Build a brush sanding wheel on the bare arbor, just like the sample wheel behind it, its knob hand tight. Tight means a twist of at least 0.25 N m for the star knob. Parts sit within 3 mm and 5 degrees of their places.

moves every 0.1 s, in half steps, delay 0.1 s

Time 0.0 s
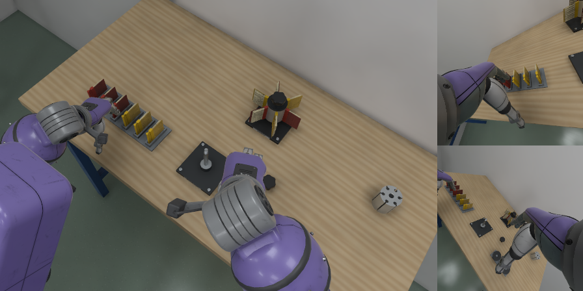C562 R513662315500600500522500598096t515488623i521606624m504606625r487607622e544670258 L437718379500600500478500402096t515512623i521394624m504394625r487393622e375717343

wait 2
Li501500500r500511501
Li502500500m501500500r500542494
Li502500500m502500500r502563467
Lr503550448
Lr502522457
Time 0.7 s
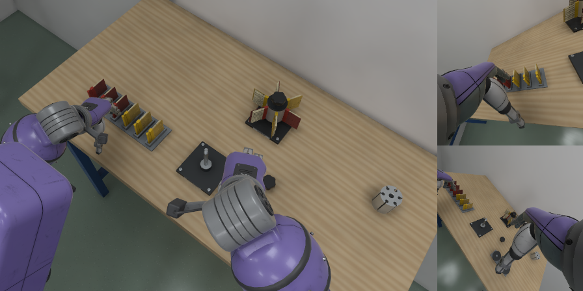C562 R513662315500600500522500598096t515488623i521606624m504606625r487607622e544670258 L437718379500600500478500402096t515512623i523395624m505394625r488451601e375717343

Lr501502478
Lr500500492
Lr500499496
hold
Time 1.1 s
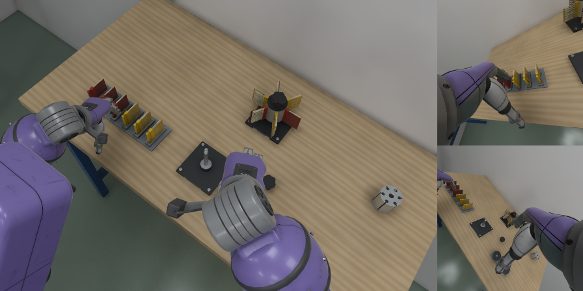C562 R513662315500600500522500598096t515488623i521606624m504606625r487607622e544670258 L437718379500600500478500402096t515512623i523394624m506394625r490460567e375717343

Ri501500500r500489501
Ri502500500m501500500r500458494
Ri502500500m502500500r502437467
Rr503451448
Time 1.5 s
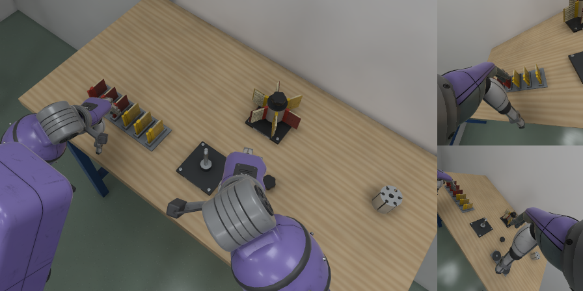C562 R513662315500600500522500598096t515488623i523605624m505606625r488561612e544670258 L437718379500600500478500402096t515512623i523394624m506394625r490459566e375717343

Rr502479458
Rr501497480
Rr500499493
Rr500500495
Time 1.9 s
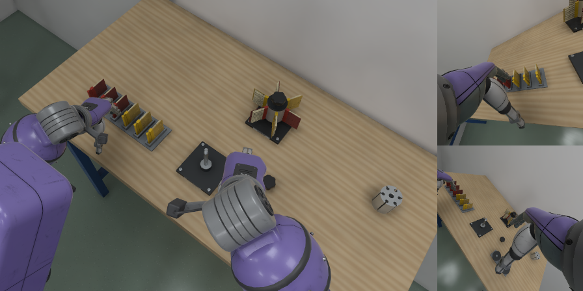C562 R513662315500600500522500598096t515488623i523606624m506606625r490540569e544670258 L437718379500600500478500402096t515512623i523394624m506394625r490459566e375717343

hold
R497502500500500503500
R490506501498500507500
R483512500495500513500
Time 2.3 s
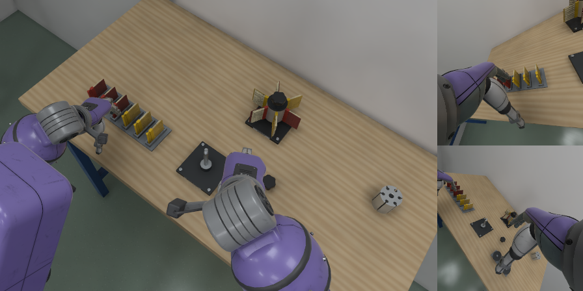C562 R512662315498600500522501598096t515488623i523606624m506606625r490540566e544670258 L437718379500600500478500402096t515512623i523394624m506394625r490459566e375717343

R477516499494498520500
R470520498494498525500
R463520496491500531500
R456522495486502535500
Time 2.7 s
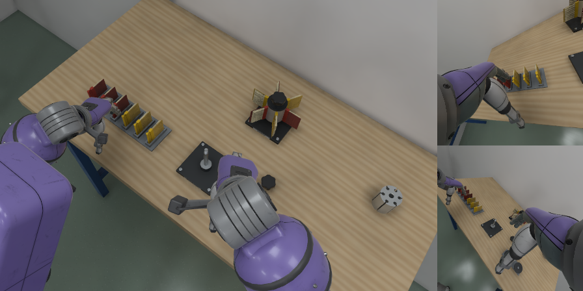C562 R505666314481598494521510597096t515488623i523606624m506606625r490540566e545672257 L437718379500600500478500402096t515512623i523394624m506394625r490459566e375717343

R451520492483502541500
R445518489480504546500
R440514483476506553500
R437510477469510557500
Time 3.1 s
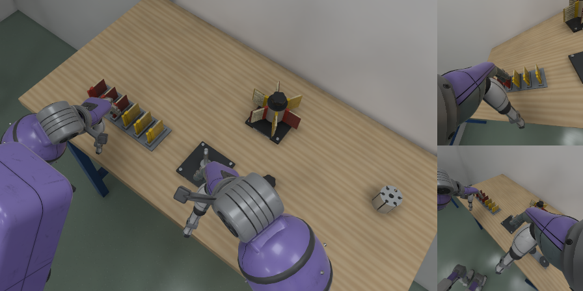C562 R493669312451585482517529594096t515488623i523606624m506606625r490540566e545675255 L437718379500600500478500402096t515512623i523394624m506394625r490459566e375717343

R434500474461512561500e505522487
R436490473456514564500e503522489
R439478470449516568500e503520480
R443466472439520572500e502516476
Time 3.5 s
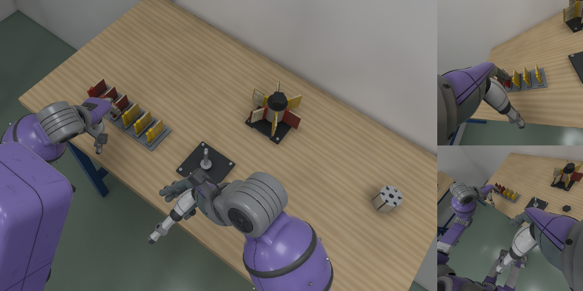C562 R478666305417546468504562578096t515488623i523606624m506606625r490540566e546679252 L437718379500600500478500402096t515512623i523394624m506394625r490459566e375717343

R451454475430520572500e501512475
R462444483420520573500e501510475
R472434494412520573500e502508473
R486428505402520574500e501506472
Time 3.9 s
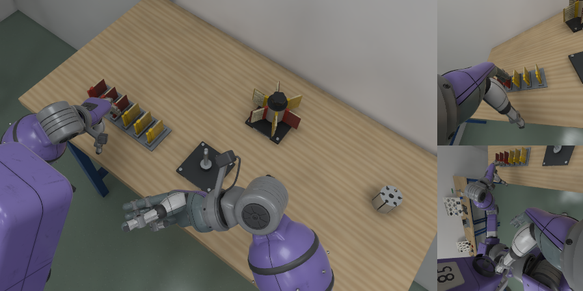C562 R469652302405482474473589536096t515488623i523606624m506606625r490540566e546681247 L437718379500600500478500402096t515512623i523394624m506394625r490459566e375717343

R502426520392518572500e499504470
R517432536386512572500e498502474
R530438552380508574500
R542450565382504576500
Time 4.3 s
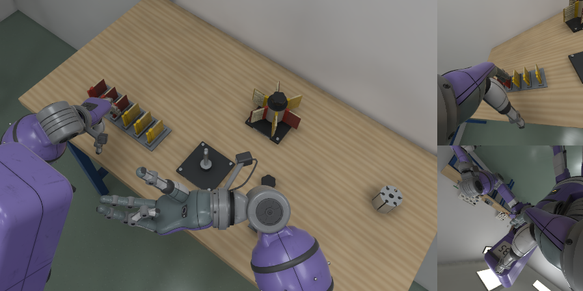C562 R472636311429433522430566473096t515488623i523606624m506606625r490540566e546681241 L437718379500600500478500402096t515512623i523394624m506394625r490459566e375717343

R551462581385498579500
R560478595390496582500
R566496611391496586500
R566522616394498583500
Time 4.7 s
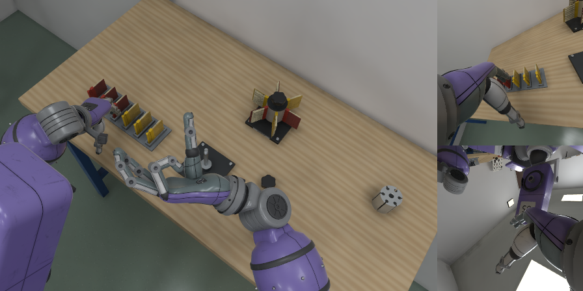C562 R486631332466443575416483449096t515488623i523606624m506606625r490540566e545682241 L437718379500600500478500402096t515512623i523394624m506394625r490459566e375717343

R560550613397496581500e502514514
R551580606396492579500e501528518 Le500502500
R538610599392488578500e501536518
R524636587383488575500e499534520
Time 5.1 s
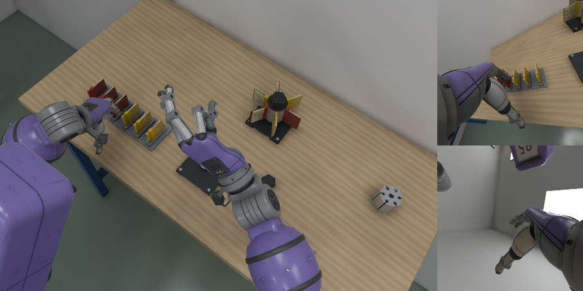C562 R496646353480493598445418483096t515488623i523606624m506606625r490540566e546686244 L437718379500600500478500402096t515512623i523394624m506394625r490459566e375717343

R507638565394490556500e500530517
R489606532419492525500e500518517
R487586512433494502500
R489574503442496491500
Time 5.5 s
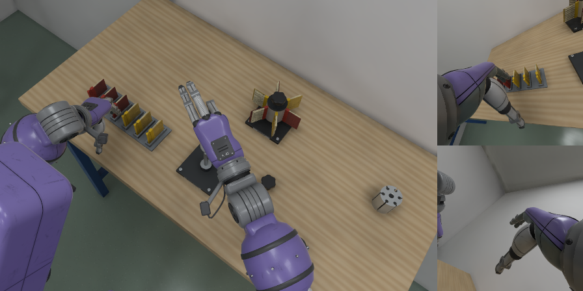C562 R495673362470547583467413537096t515488623i523606624m506606625r490540566e546691248 L437718379500600500478500402096t515512623i523394624m506394625r490459566e375717343

R492566494448498486500
R495560486450498484500
R496556479452496485500
R498550474455496485500
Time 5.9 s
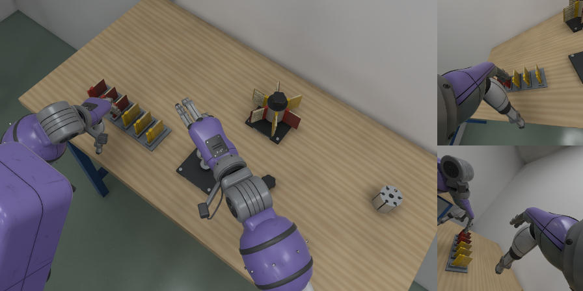C562 R494687358474576559459436565096t515488623i523606624m506606625r490540566e546692252 L437718379500600500478500402096t515512623i523394624m506394625r490459566e375717343

R499546470459498483500
R501540466461498485500e500490517
R504534463464498485500
R507528463466498485500
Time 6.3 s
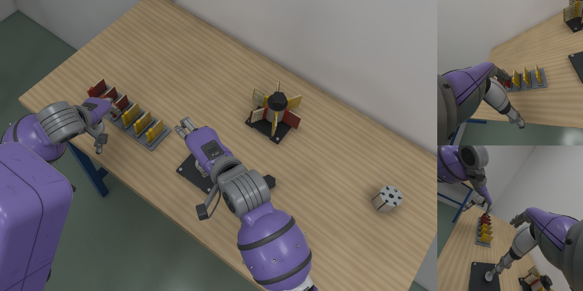C562 R494696351483592535452461579096t515488623i523606624m506606625r490540566e546691255 L437718379500600500478500402096t515512623i523394624m506394625r490459566e375717343

R507524466469498485500
R508520468471498486500
R509518469475498488500
R508514471479498490500
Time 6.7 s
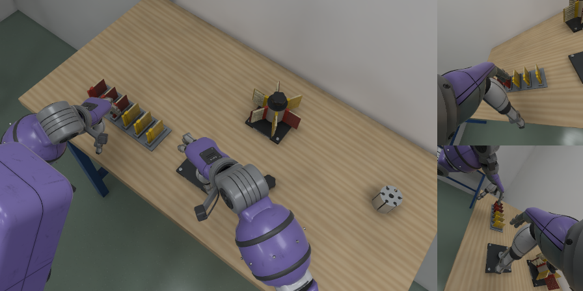C562 R496701343492598516448482584096t515488623i523606624m506606625r490540566e546691258 L437718379500600500478500402096t515512623i523394624m506394625r490459566e375717343

R508510473482498490500
R508506479483498491500
R506504483487500493500
R505504487490500495500
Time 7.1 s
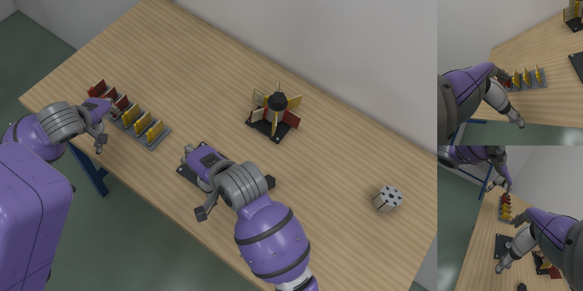C562 R498703338498600504447495584096t515488623i523606624m506606625r490540566e545690260 L437718379500600500478500402096t515512623i523394624m506394625r490459566e375717343

R503502492494500497500
hold
R500500500
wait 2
R500502500i500498501 L496500498500504500500i500502501
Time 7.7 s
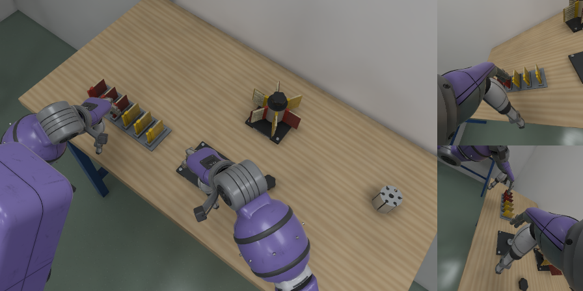C562 R498703337499600502447498585096t515488623i523606624m506606625r490540566e545690260 L437718379500600500478500402096t515512623i523394624m506394625r490459566e375717343

R500516500t500506501i500491501m500494500 L475496496500520500500t500494501i500509501m500506500e453490503
R499530501t500511501i500486501m500488500 L449492493500540500500t500489501i500514501m500512500e408480502
R496536501t500512501m500488500 L434488491500550500500t500488501i501512500m500512500e384470497
R497532500499500499500t500506500i501497500m500495500 L431488488500554500500t500487500i501510500m500512500e383468487
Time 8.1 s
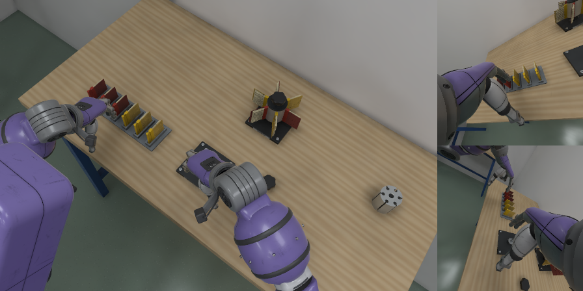C562 R498707337499600502447498584084t515496624i523593626m506597625r490540566e546691258 L431717378500600500460500408084t515504624i523407626m506403625r490459566e360714343

R499522499t500501500 L430488487499556499500t500488500i500511500m500512500e393478477
R500508500t500506501i500496500m500497500r500500499 L431488488499556499500t500487500i500511500m500512500
Rt500502500i500499500m500498500r500501500 L430490490499556499500t500487500i500511500m500512500
Rt500505500 L427490492499556499500t500489500i500512500m500512500
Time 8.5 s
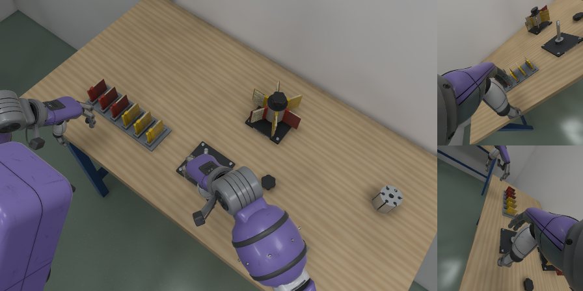C562 R498711337500600501446499584074t515502625i524590626m506593625r490540566e546691257 L417715376500600501428500431054t515488624i524420626m506418625r490459566e341711338

Rt500510500i500497500m500495500r500500498 L427488492500556500500t500490500i500513500m500512500
Rt500499500i500500499m500499500r500499500 L428488491499556501500t500491500i500506500m500511500
Ri500501500 L430488490499556501500t500492500i500505500m500505500
Rr500500501 L431488491499556501500t500497500m500504500
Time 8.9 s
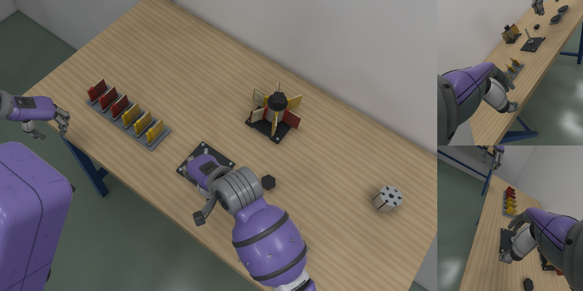C562 R498711337500600501447499584068t515507625i524589625m506590625r490540565e546691257 L402712374500600500406500465028t515476624i524432626m506432625r490459566e331709333

L432488492500554500500t500501500m500501500
L432488492499554501500t500496499i500503499m500504499r500500499e480478494
L434490491499554501500t500498500i500500499m500501500r500501500e475464494
L441492493499548501500t500498500i500499500e473460492
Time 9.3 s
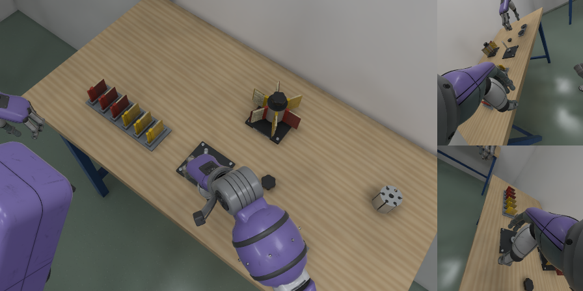C562 R498711337500600501447499584073t515503625i524591626m506591625r490540566e546691257 L387710372500600500400500504021t515472624i524436625m506436625r490459565e326705331

L463496496500528500500r500500501e483474494
L484498498
hold
hold
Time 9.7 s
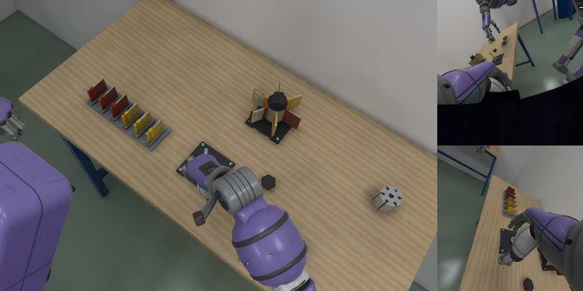C562 R498711337500600501447499584073t515503625i524591626m506591625r490540566e546691257 L381709371501600500402501521022t515472624i524434625m506435625r490460566e324701330

B500500499
B504498491
B510494477
B518488460
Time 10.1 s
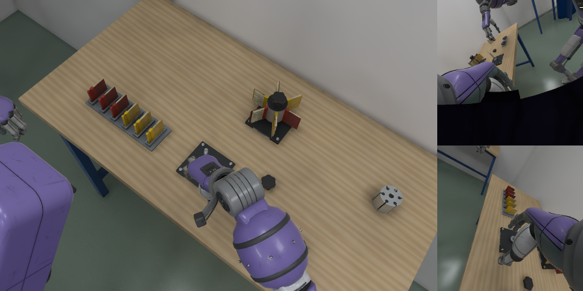C562 R501710335500600501449499586073t515503625i524591626m506591625r490540566e547691255 L385709373501600500403501524022t515472624i524434625m506435625r490460566e328701334

B524483446
B529480435
B531479430
L500500500 B531479428
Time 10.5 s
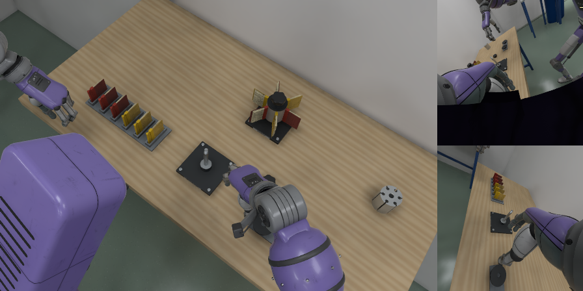C562 R527711328500600501465499594073t515503625i524591626m506591625r490540566e558691241 L419709386500600500409500540022t515472624i524434625m506435625r490460566e355701357

B530479429
B527481436
B523484446
B517489461
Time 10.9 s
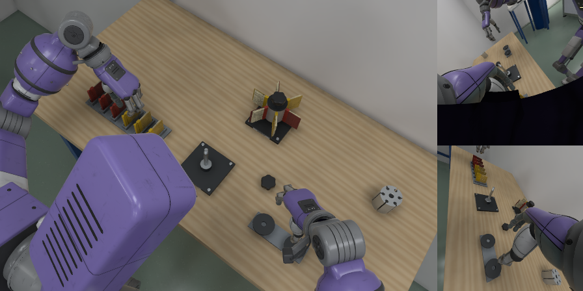C562 R552711315500600501483499598073t515503625i524591626m506591625r490540566e565691223 L457709392500600500418500557022t515472624i524434625m506435625r490460566e389701375

B510494478
hold
hold
hold
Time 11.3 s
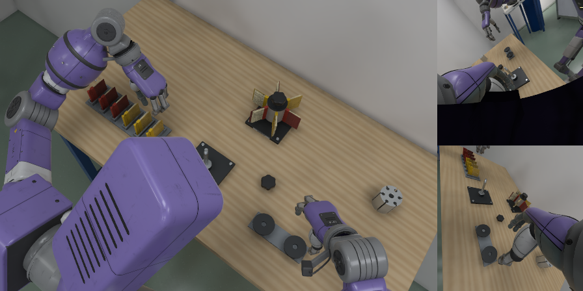C562 R557711312500600501487499599073t515503625i524591626m506591625r490540566e567691220 L465709392500600500420500560022t515472624i524434625m506435625r490460566e396701379

hold
hold
hold
hold
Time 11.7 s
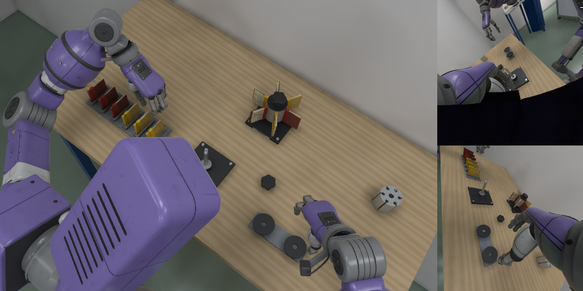C562 R557711312500600501487499599073t515503625i524591626m506591625r490540566e567691220 L464709392500600500420500560022t515472624i524434625m506435625r490460566e396701378

R500522497 L499520499
R500550494 L499542499
R500576492 L497564497
R502584493 L497572497
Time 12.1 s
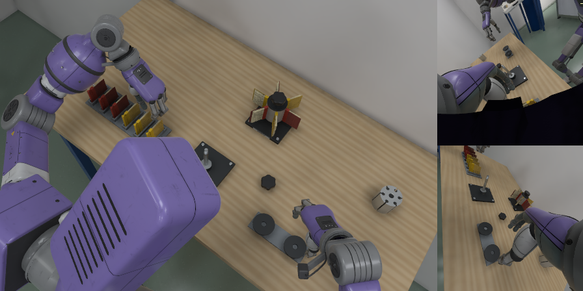C562 R557720311500600501486499599073t515503625i524591626m506591625r490540566e565691216 L464716392500600500420500560022t515472624i524434625m506435625r490460566e393705377

R503576494 L497568497500502500500
R503560497 L497554497
R501546499 L499530499
R500538500
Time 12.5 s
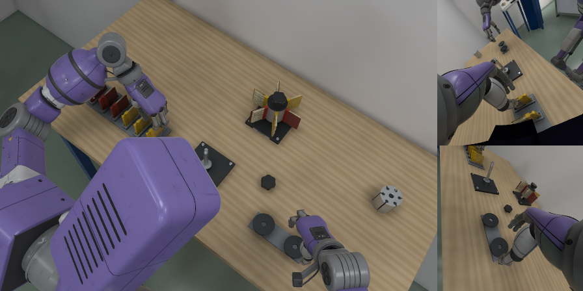C562 R557733310500600501487499599073t515503625i524591626m506591625r490540566e564692213 L464727391500600500420500561022t515472624i524434625m506435625r490460566e390709374

R500522500
L500500500
hold
hold
R500520503501502501500
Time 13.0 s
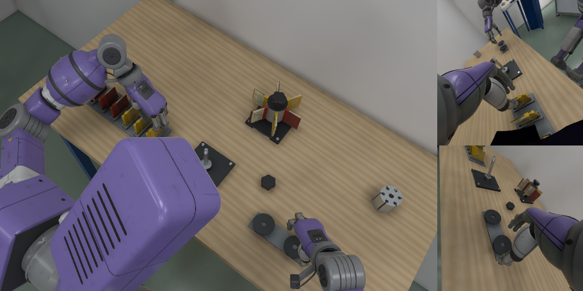C562 R557736310500600501487499599073t515503625i524591626m506591625r490540566e563692213 L464728391500600500420500560022t515472624i524434625m506435625r490460566e390709374

R501540507
R501546504
R501534501501500499500
R501520499
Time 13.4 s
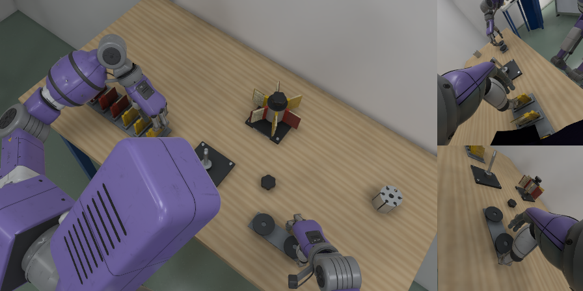C562 R557743311499600502487498599073t515503625i524591626m506591625r490540566e563695213 L464728391500600500420500560022t515472624i524434625m506435625r490460566e390709374

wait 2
R500500500
Rt500502500i500498500m501497500
R499502501t500507500i500493500m501492500
R500504503t500511500i500489500m500488500
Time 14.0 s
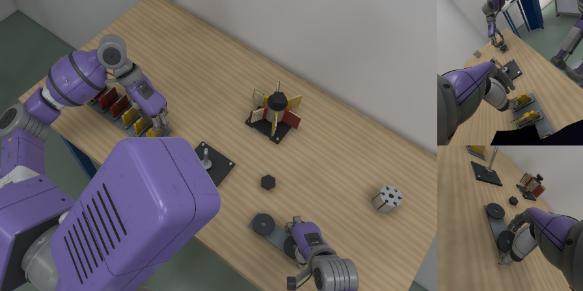C562 R557745311500600502487498599071t515504625i524590626m506589625r490540566e563695213 L464728391500600500420500560022t515472624i524434625m506435625r490460566e390709374

R500504503499498501500t500511500i500489500m500489500
Rt500508500i500496500m500495500
Rt500498500m500499500
Rt500505499i500498499m500497499r500500499
